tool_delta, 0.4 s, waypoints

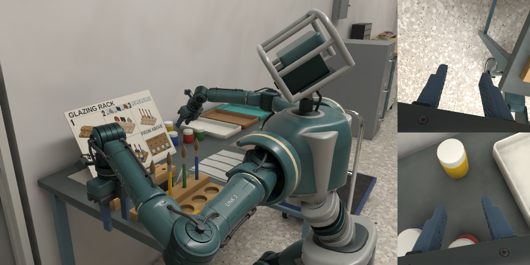R -81 537 1576, -42 79 44, 72 0 69, 48. L -198 479 700, 0 100 0, 59 0 81, 44. Base. Camera 614, 0 35 94, 100 1 0

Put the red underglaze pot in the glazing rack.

R510502474500490522503 L500500500 B500500500
